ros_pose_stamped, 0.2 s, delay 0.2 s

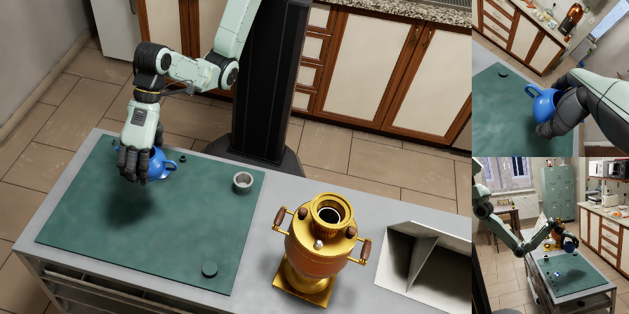R 678 -102 225, 0 0 -100, 100 4 0, 90, tips 20 5 149, 27 115 152, 5 115 150, -17 113 146. Base. Camera 1274 298 1093, -61 -18 -77, -33 94 4
pose: {position: {x: 0.6784, y: -0.1024, z: 0.2251}, orientation: {x: -0.692, y: -0.722, z: -0.001, w: 0.000}}
gripper: {position: 0.0904}
thumb: {thumb_x: 0.0199, thumb_y: 0.0055, thumb_z: 0.1493}
index: {index_x: 0.0273, index_y: 0.1146, index_z: 0.1517}
middle: {middle_x: 0.0052, middle_y: 0.1154, middle_z: 0.1500}
ring: {ring_x: -0.0166, ring_y: 0.1127, ring_z: 0.1456}
base: {forward: 0.0000, left: 0.0000, turn_left: 0.000}

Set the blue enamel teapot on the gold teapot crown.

pose: {position: {x: 0.6967, y: -0.0498, z: 0.2551}, orientation: {x: -0.699, y: -0.715, z: -0.005, w: 0.001}}
gripper: {position: 0.0756}
thumb: {thumb_x: 0.0189, thumb_y: 0.0235, thumb_z: 0.1483}
index: {index_x: 0.0253, index_y: 0.1105, index_z: 0.1527}
middle: {middle_x: 0.0059, middle_y: 0.1039, middle_z: 0.1498}
ring: {ring_x: -0.0166, ring_y: 0.1125, ring_z: 0.1457}
